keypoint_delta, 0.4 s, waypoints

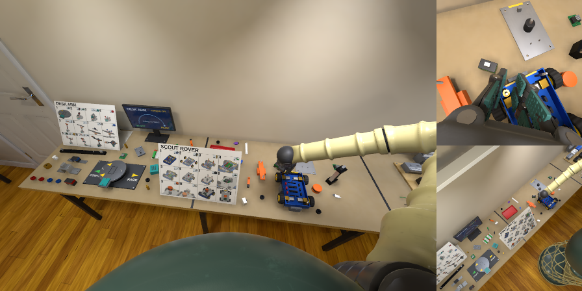R 384 809 563, 33 89 32, 68 0 -73, 21. Base. Camera 1669, 0 74 67, 100 0 0

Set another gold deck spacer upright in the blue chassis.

R500498500496501505505501495 B500500500
